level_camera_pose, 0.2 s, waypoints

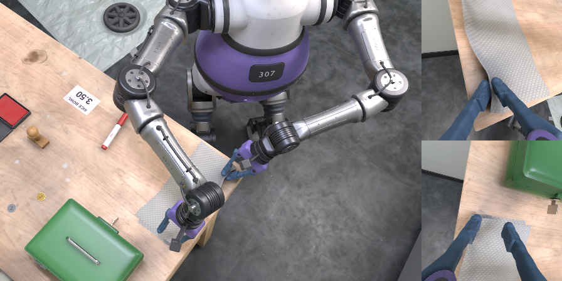R -41 1057 226, -39 91 -17, -75 -20 63, 37. L 117 1089 411, -63 74 -22, -70 -42 58, 2. Camera 1108, 6 90 43, 100 -6 0
R490764307461591483425480563037 L529772353437574478430458558002

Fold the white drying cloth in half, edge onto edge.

R490766307475595481424492564036 L529772353437574478430458558000
